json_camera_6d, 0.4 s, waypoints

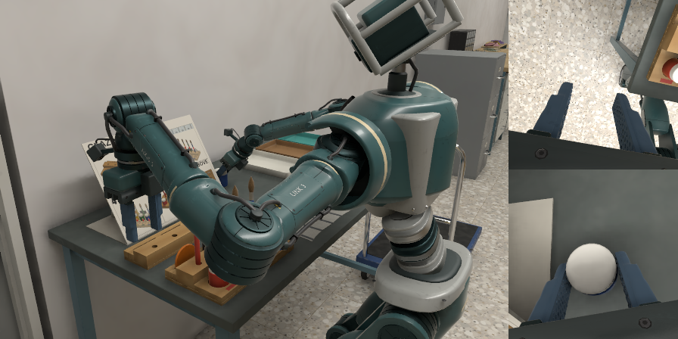R -119 16 1600, -56 62 55, 47 -31 83, 47. L -195 104 785, 1 94 35, 59 -29 75, 44. Base. Camera 614, -1 -94 -35
{"right": {"position": [-0.119, 0.016, 1.600], "rotation": [-0.679, -0.725, 0.118, 0.473, -0.309, 0.825], "gripper": 0.047}, "left": {"position": [-0.195, 0.104, 0.785], "rotation": [-0.806, -0.199, 0.558, 0.592, -0.285, 0.754], "gripper": 0.044}, "base": [0.000, 0.000, 0.000]}

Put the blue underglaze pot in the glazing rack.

{"right": {"position": [-0.117, -0.001, 1.591], "rotation": [-0.681, -0.723, 0.116, 0.469, -0.309, 0.827], "gripper": 0.042}, "left": {"position": [-0.195, 0.104, 0.785], "rotation": [-0.806, -0.199, 0.558, 0.592, -0.285, 0.754], "gripper": 0.044}, "base": [0.000, 0.000, 0.000]}
